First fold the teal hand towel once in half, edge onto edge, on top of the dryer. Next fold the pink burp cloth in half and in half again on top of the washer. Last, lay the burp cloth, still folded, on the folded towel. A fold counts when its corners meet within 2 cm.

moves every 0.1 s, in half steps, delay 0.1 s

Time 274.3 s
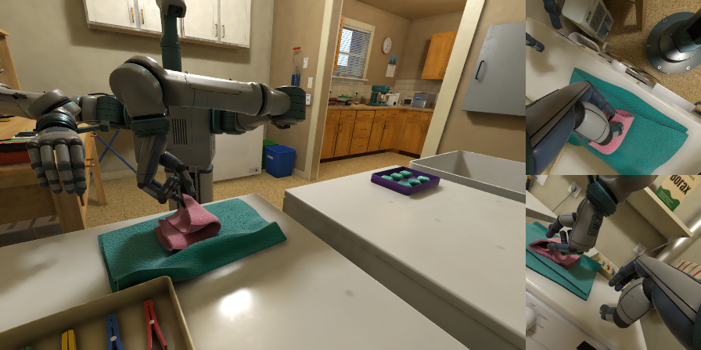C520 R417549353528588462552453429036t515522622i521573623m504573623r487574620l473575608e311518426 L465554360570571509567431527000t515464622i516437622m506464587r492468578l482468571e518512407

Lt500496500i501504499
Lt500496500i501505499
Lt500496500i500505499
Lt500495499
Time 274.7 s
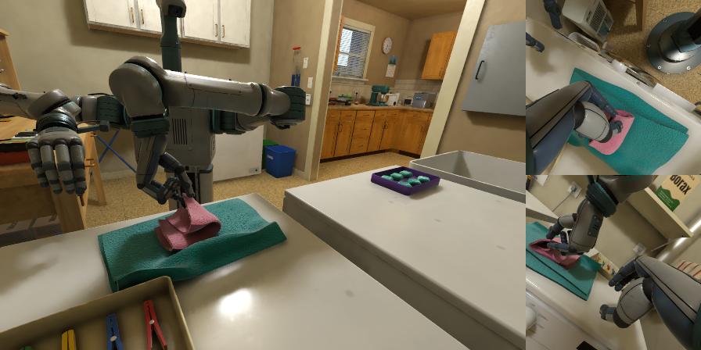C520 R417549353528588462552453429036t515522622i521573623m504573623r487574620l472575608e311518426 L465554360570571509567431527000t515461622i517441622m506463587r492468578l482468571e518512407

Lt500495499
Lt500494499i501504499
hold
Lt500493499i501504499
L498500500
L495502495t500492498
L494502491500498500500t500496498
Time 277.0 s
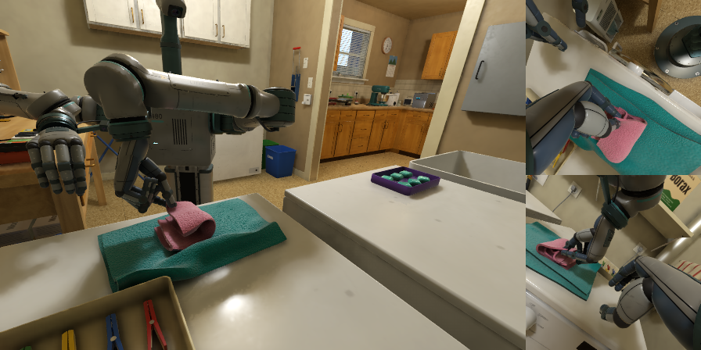C520 R417549353528588462552453429036t515522622i521573623m504573623r487574620l473575608e311518425 L459555352567573512567433532000t513455622i521447621m506462581r493472566l483470558e511513402

L498500499500498502500m501501496r499500497
L496498493499496504500
L495498489499494504500m501501496
L495498487499494504500
L496498491499496504500r500499499
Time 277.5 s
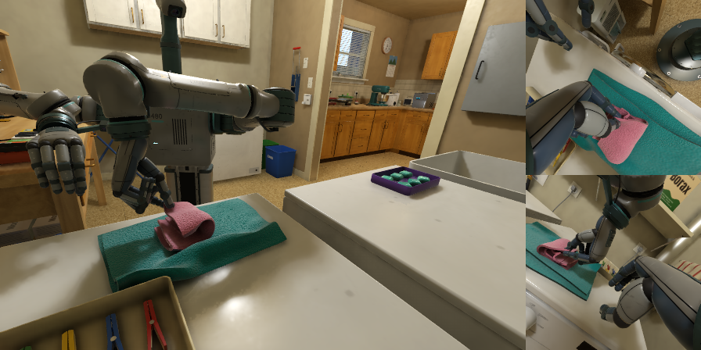C520 R417549353528588462552453429036t515522622i521573623m504573623r487574620l473575608e311518426 L458555351565574514567434534000t513455622i521447621m506461580r492472564l483469557e510513402

hold
hold
hold
Lt504482492i499515494m500501498r499500500l501500502
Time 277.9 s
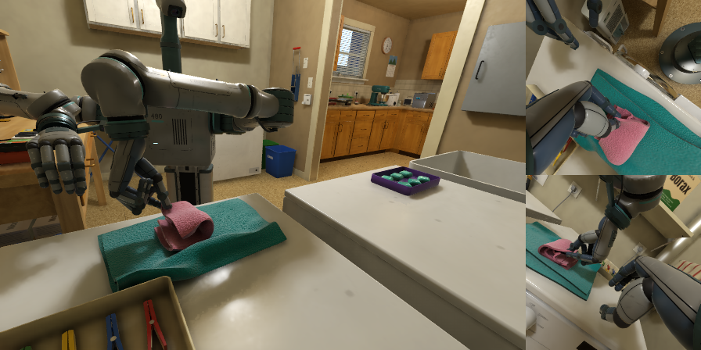C520 R417549353528588462552453429036t515522622i521573623m504573623r487574620l472575608e311518426 L458554350564576515568436535000t513455622i521447621m506461580r492471564l483469557e510513402

Lt504497497i498505498m500502502r500500504l500499504
Lt502514500i496491502r499499510l500500507
Lt503520500i496483503m500502505r500499508l500500508
Lt504519499i495480502l500500506
Lt502511499i497489501m500501504r500499503
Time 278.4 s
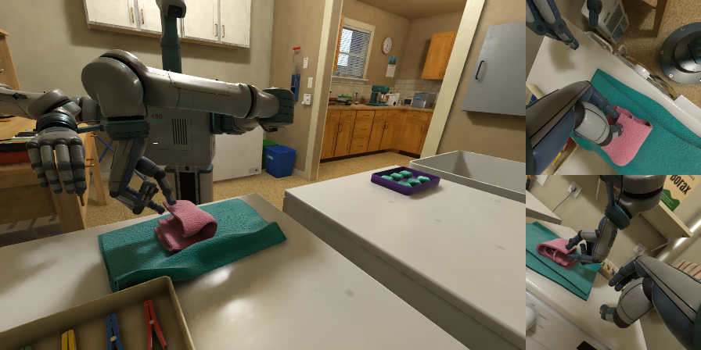C520 R417549353528588462552453429036t515522622i521573623m504573623r487574620l473575608e311518426 L458554350564576515568436535000t514466622i518440622m506463583r492470572l482469563e510513402

Lt500503500i498497500r500499503l500499502
Lt500499500i500501500r500499503l500499502
Lr500499503l500499505
hold
hold
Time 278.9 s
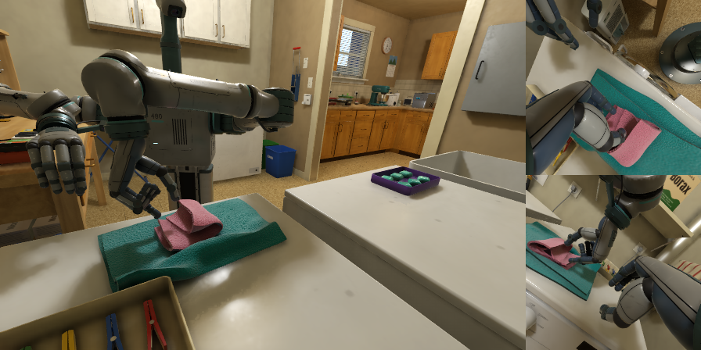C520 R417549353528588462552453429036t515522622i521573623m504573623r487574620l472575608e311518426 L458554350564576515568436536014t515475622i515430623m506464587r492469577l482468568e510513402

hold
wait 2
L495500497498500500500
L492498494497498503500
L490496492497498503500
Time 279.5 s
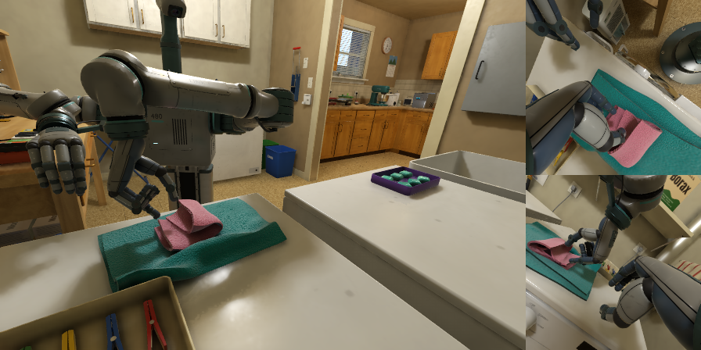C520 R417549353528588462552453429036t515522622i521573623m504573623r487574620l473575608e311518426 L457554349563576514568436536013t515475622i515430623m506464587r492468579l482468570e510513402

L487496491497498503500
L487496489497498503500
L486496487497498505500
L484496485497498505500
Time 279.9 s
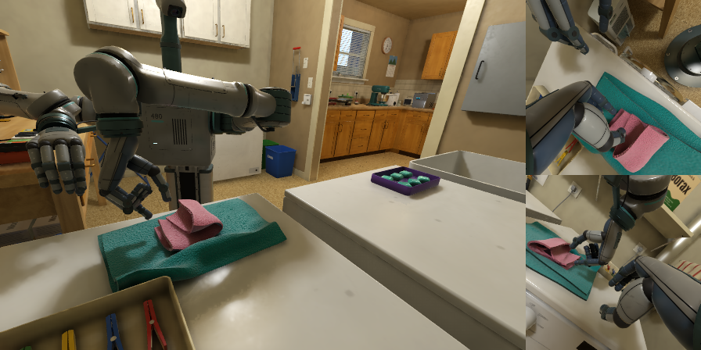C520 R417549353528588462552453429036t515522622i521573623m504573623r487574620l472575608e311518426 L454553347561578514569439539013t515475622i515430623m506464587r492468579l482468570e508513401

L483496484e486506493
L488496486499498502500e488508493
hold
hold
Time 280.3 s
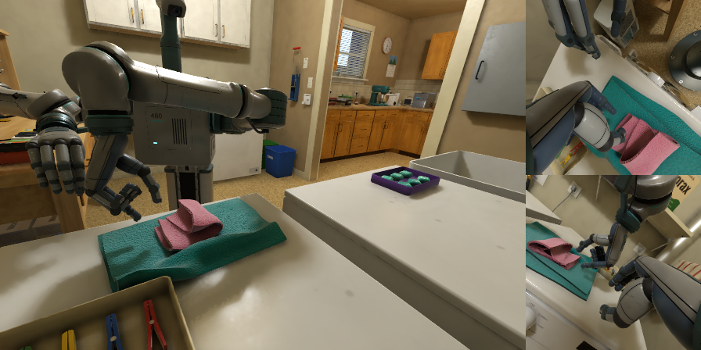C520 R417549353528588462552453429036t515522622i521573623m504573623r487574620l472575608e311518425 L451553344559580513570441541013t515475622i515430623m506464587r492468579l482468570e505514399

hold
L500500500
L500506498502498501500t500498500i501505500
L501514498506492507500t500493498i501511498m500501498r500501497l500500499
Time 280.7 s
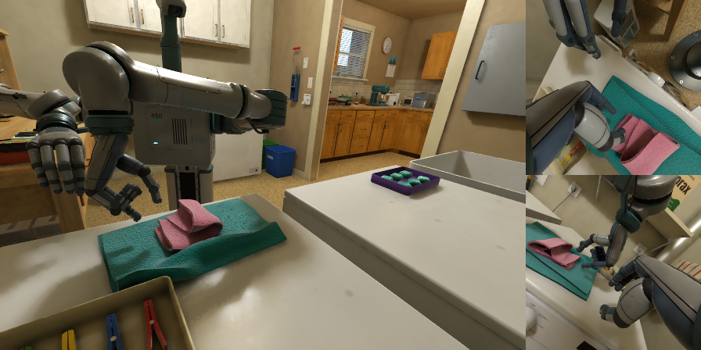C520 R417549353528588462552453429036t515522622i521573623m504573623r487574620l473575608e311518425 L451553344559580514570441541013t515475622i515430623m506464587r492468579l482468570e505514399

L504520499508488508500t500498500i500505500m501500500r500500499l500500501
L505520503505490505500t501493498i501509498m500501498r500501497l501500499
L505520505501496504500t501488496i502512497m500502496r500501496l501501496
L507516504t499500501i499496501m500499501r499500500l500499501
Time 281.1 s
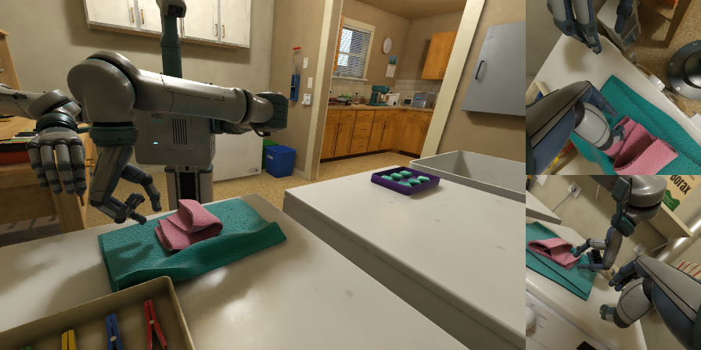C520 R417549353528588463552453429036t515522622i521573623m504573623r487574620l472575608e311518426 L452557344554581521570443543002t516469621i516440622m506464585r492469577l482468569e506516399

L507512504t499500501i499497501m500499501l500499501
L510510506499500502500t499507503i498490502m500498503l500499503
L507508504r500500501
hold
